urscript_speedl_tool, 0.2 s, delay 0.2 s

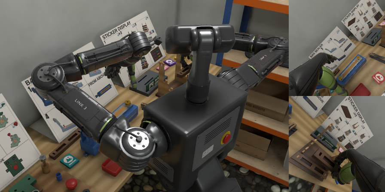R 227 796 1301, 17 98 12, -77 6 63, 24, tips 15 27 124, 23 66 125, 6 66 125, -10 43 56, -22 42 51. L -75 642 954, 0 100 0, 67 0 -74, 96, tips 15 12 123, 21 -106 124, 4 -106 125, -13 -107 122, -28 -104 102. Base. Camera 946, 0 60 80, 100 0 0

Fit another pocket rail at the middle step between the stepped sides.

speedl(in_tool([0.044, 0.027, 0.084, -0.04, 0.03, 0.02]), a=5) # right
rq_move(231) # right
set_thumb([-0.005, -0.040, 0.025]) # right
set_index([0.004, 0.025, 0.010]) # right
set_middle([-0.001, 0.019, 0.014]) # right
set_ring([0.000, 0.000, 0.000]) # right
set_little([0.000, 0.000, 0.000]) # right
speedl(in_tool([0.000, 0.000, 0.000, 0.00, 0.00, 0.00]), a=5) # left
rq_move(0) # left
set_thumb([0.000, 0.000, 0.000]) # left
set_index([0.000, 0.000, 0.000]) # left
set_middle([0.000, 0.000, 0.000]) # left
set_ring([0.000, 0.000, 0.000]) # left
set_little([0.000, 0.000, 0.000]) # left
set_base([0.000, 0.000, 0.00])
